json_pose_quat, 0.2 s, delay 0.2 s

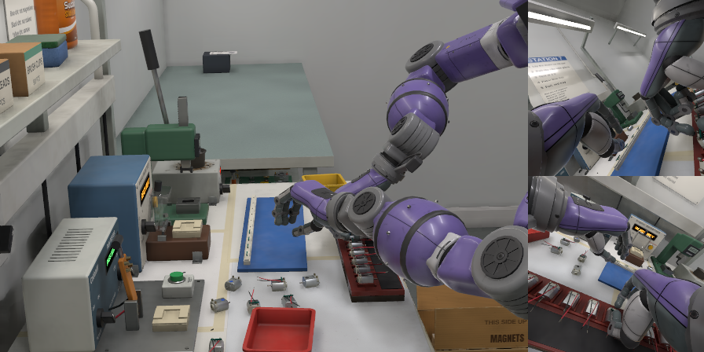R 420 -139 33, 4 13 -99, 100 -8 3, 0, tips 17 35 105, 19 56 108, 6 44 67, -10 41 60. L 522 -97 84, 48 -48 -73, -47 57 -68, 10, tips 15 -34 124, 21 -59 126, 4 -59 125, -12 -60 122. Base. Camera 492 1248 570, 6 -96 -28, -100 -5 -3
{"right": {"position": [0.420, -0.139, 0.033], "rotation": [0.032, -0.731, -0.679, -0.058], "gripper": 0.000, "thumb": [0.017, 0.035, 0.105], "index": [0.019, 0.056, 0.108], "middle": [0.006, 0.044, 0.067], "ring": [-0.010, 0.041, 0.060]}, "left": {"position": [0.522, -0.097, 0.084], "rotation": [0.152, -0.325, 0.872, -0.332], "gripper": 0.010, "thumb": [0.015, -0.034, 0.124], "index": [0.021, -0.059, 0.126], "middle": [0.004, -0.059, 0.125], "ring": [-0.012, -0.060, 0.122]}, "base": [0.000, 0.000, 0.000]}

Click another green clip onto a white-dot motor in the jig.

{"right": {"position": [0.420, -0.139, 0.035], "gripper": 0.002, "thumb": [0.017, 0.033, 0.106], "index": [0.018, 0.057, 0.108]}, "left": {"rotation": [0.152, -0.326, 0.872, -0.331]}}
